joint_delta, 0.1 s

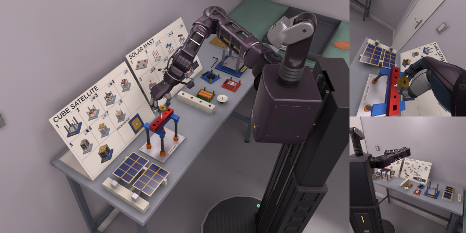R joints 106 55 -108 128 66 -54 51, 454 -110 225, 0 0 -100, 86 50 0, 21, tips 13 15 105, 20 50 106, 5 49 105, -8 36 47, -18 35 43. Torso joints 736. Base. Camera 347 788 1099, 4 -70 -71, -100 -6 0

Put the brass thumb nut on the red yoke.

R483498495491481511501485t502514497i498491497m500497499r500500500l500500500 B500500500
